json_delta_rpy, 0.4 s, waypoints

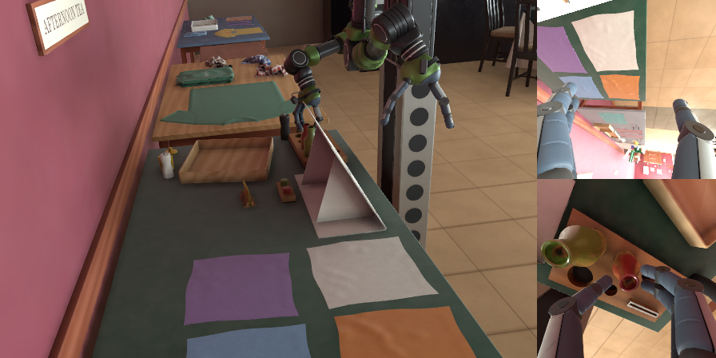R 209 -104 120, 8 -2 -100, 61 -79 7, 38, tips 0 -28 145, 12 28 147, -12 27 147. L 66 556 343, 19 42 -89, -97 23 -9, 126, tips 0 75 145, 12 -74 147, -12 -74 147. Base. Camera 511 1633 743, -7 -90 -42, -99 11 -7

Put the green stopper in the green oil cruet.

{"right": {"position": {"x": 5.0, "y": -0.6, "z": 30.0}, "rotation": {"roll": -0.2, "pitch": 0.8, "yaw": 0.0}, "grip": 0.34, "thumb": {"thumb_x": 0.0, "thumb_y": -2.0, "thumb_z": 0.0}, "index": {"index_x": 0.0, "index_y": 2.0, "index_z": 0.0}, "middle": {"middle_x": 0.0, "middle_y": 2.0, "middle_z": 0.0}}, "left": {"position": {"x": 0.3, "y": 0.1, "z": -0.1}, "rotation": {"roll": -0.1, "pitch": 0.0, "yaw": 0.0}}, "base": {"forward": 0.8, "left": 0.1, "turn_left": 0.0}}
